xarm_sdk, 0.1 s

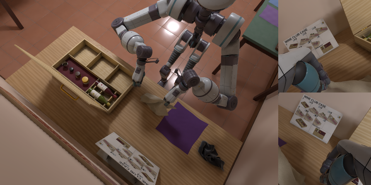R 622 -108 1004, -1 15 -99, 100 10 0, 1, tips 21 48 153, 29 69 154, 6 69 154. L 628 125 1047, 0 -8 -100, -100 6 0, 0, tips 16 -52 151, 30 -57 153, 7 -62 154. Base. Camera 1156 166 2197, -36 -18 -91, -59 80 8
right.set_servo_cartesian([622.2, -107.7, 1004.3, 179.9, -8.6, 95.5])
right.set_gripper_position(7)
right.move_thumb(21.1, 47.6, 152.9)
right.move_index(29.5, 69.0, 154.2)
right.move_middle(6.1, 69.1, 154.2)
left.set_servo_cartesian([627.5, 125.4, 1046.8, -179.8, -4.8, -93.3])
left.set_gripper_position(0)
left.move_thumb(16.5, -52.0, 151.5)
left.move_index(29.6, -57.3, 153.0)
left.move_middle(7.2, -62.2, 154.4)
base.move(0.0, 0.0, 0.0)

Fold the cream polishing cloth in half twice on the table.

right.set_servo_cartesian([622.3, -105.1, 1005.7, 179.5, -13.6, 95.1])
right.set_gripper_position(48)
right.move_thumb(21.1, 45.6, 152.9)
right.move_index(29.5, 71.0, 154.2)
right.move_middle(6.1, 71.1, 154.2)
left.set_servo_cartesian([629.3, 123.6, 1071.8, -180.1, -7.3, -93.8])
left.move_thumb(25.5, -83.0, 136.5)
left.move_index(28.1, -37.2, 142.4)
left.move_middle(6.9, -50.9, 147.8)
base.move(0.0, -0.2, 0.0)
